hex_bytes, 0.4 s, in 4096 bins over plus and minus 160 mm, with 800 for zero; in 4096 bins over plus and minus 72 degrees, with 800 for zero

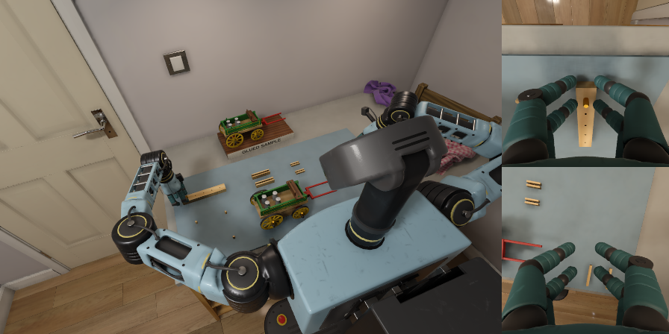R 348 643 654, -17 94 30, 87 0 49, 24, tips 19 -20 131, 19 20 131, -19 20 131, -19 -20 131. L -342 787 575, 10 99 3, -33 0 94, 21, tips 19 19 131, 19 -19 131, -19 -18 131, -19 19 131. Base. Camera 1629, -6 74 67, 100 8 0

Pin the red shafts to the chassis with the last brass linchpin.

800800800800800800C898008008008008008008008008008008008007F480C80B800800800F2B8007957F480086980180086C7F58007AD801800800800
